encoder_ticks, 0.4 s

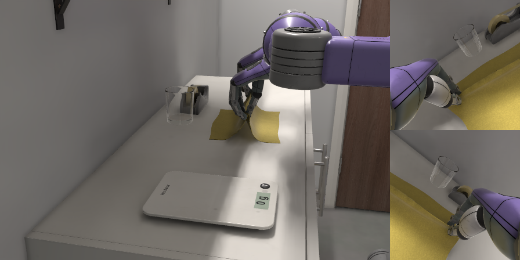R joints 72 59 -23 122 52 -85 35, 532 -269 68, 5 0 -100, 100 7 5, 0, tips 15 38 125, 23 50 126, 4 47 125, -13 47 122. L joints 126 12 -90 107 52 -95 97, 519 -67 69, 4 0 -100, -100 -7 -4, 0, tips 14 -40 125, 21 -51 126, 4 -51 126, -12 -47 122. Torso joints 287. Camera 405 968 389, 21 -92 -33, -97 -23 0
2869,2716,1781,3431,2638,1079,2449,0,15,38,125,23,50,126,4,47,125,-13,47,122,3485,2186,1022,3264,2640,964,3150,0,14,-40,125,21,-51,126,4,-51,126,-12,-47,122,287

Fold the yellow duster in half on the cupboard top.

3019,2635,1747,3315,2630,1037,2389,0,16,53,120,21,40,122,4,44,123,-13,48,122,3545,2182,1046,3165,2657,1000,3058,0,16,-56,120,20,-41,122,4,-46,123,-12,-48,122,290
